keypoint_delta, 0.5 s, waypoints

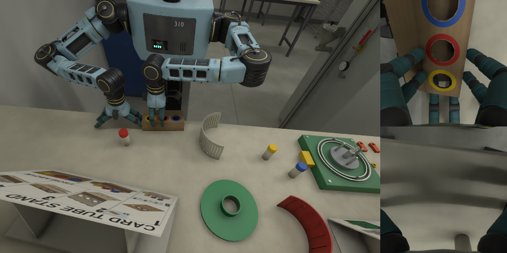R -236 576 487, -4 100 -1, 100 4 7, 112, tips 18 -95 113, 19 95 112, -19 96 112, -19 -94 113. L -88 528 501, 0 100 -3, 8 -3 -100, 53, tips 19 36 131, 19 -33 131, -19 -33 131, -19 36 132. Base. Camera 574, 6 75 66, 100 -8 0

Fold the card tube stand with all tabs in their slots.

R504502500492496502492503501t499501501i500498501m500496503r500500500 L500507509503490449498508515t500511499i500478499m500478499r500512499 B500500500
